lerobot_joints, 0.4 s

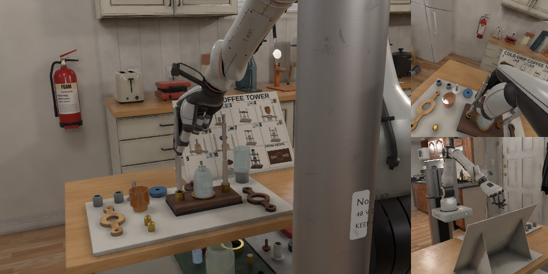R joints 3 12 107 29 28 -29, 701 64 190, 7 31 -95, 100 -7 5, 0, tips 21 50 176, 23 78 178, 9 65 89, -14 61 79, -31 59 72. Torso joints 479. Camera -254 313 466, 92 -31 -25, -33 -94 -4
{"j1.pos": 3.2, "j2.pos": 11.8, "j3.pos": 106.9, "j4.pos": 29.5, "j5.pos": 28.1, "j6.pos": -29.2, "grip.pos": 0, "thumb_x.pos": 21.1, "thumb_y.pos": 49.8, "thumb_z.pos": 176.3, "index_x.pos": 23.0, "index_y.pos": 77.7, "index_z.pos": 178.3, "middle_x.pos": 9.2, "middle_y.pos": 64.5, "middle_z.pos": 89.2, "ring_x.pos": -14.0, "ring_y.pos": 60.7, "ring_z.pos": 79.4, "little_x.pos": -30.9, "little_y.pos": 59.1, "little_z.pos": 72.1, "t1.pos": 479.4}

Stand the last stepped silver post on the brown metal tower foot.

{"j1.pos": 3.1, "j2.pos": 12.0, "j3.pos": 107.2, "j4.pos": 30.2, "j5.pos": 27.6, "j6.pos": -29.6, "grip.pos": 0, "thumb_x.pos": 22.4, "thumb_y.pos": 59.7, "thumb_z.pos": 173.4, "index_x.pos": 24.6, "index_y.pos": 68.1, "index_z.pos": 174.8, "middle_x.pos": 9.1, "middle_y.pos": 63.9, "middle_z.pos": 89.3, "ring_x.pos": -14.5, "ring_y.pos": 60.4, "ring_z.pos": 79.4, "little_x.pos": -30.3, "little_y.pos": 59.0, "little_z.pos": 72.7, "t1.pos": 479.4}
